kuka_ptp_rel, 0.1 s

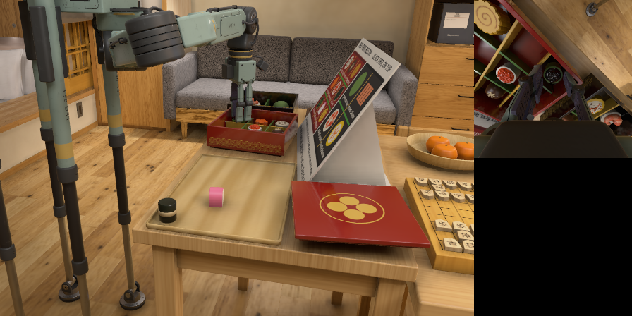R joints 60 99 -77 140 105 -91 -139, 525 58 814, 1 0 -100, -64 77 -1, 39. Torso joints 558. Base. Camera 751 -1067 1133, -18 91 -37, 98 21 2

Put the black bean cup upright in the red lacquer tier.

PTP_REL {A1 0.24, A2 0.63, A3 1.64, A4 -0.51, A5 1.70, A6 -0.57, A7 -0.22}
GRIP(38.8)
SET_torso({t1 1.0})
